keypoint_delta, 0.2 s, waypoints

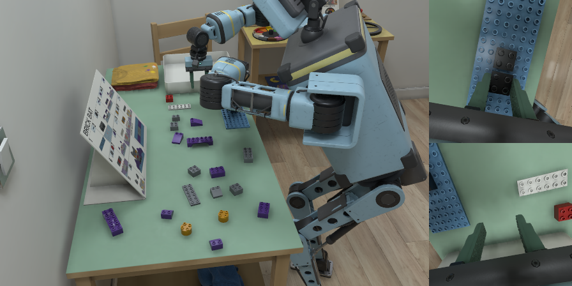R -74 805 1587, 0 100 0, -99 0 -13, 48. L 69 854 1480, -4 95 30, 99 0 12, 30. Base. Camera 893, -1 57 82, 100 1 0

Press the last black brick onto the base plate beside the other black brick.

R500500500 L500501500469500496529500504
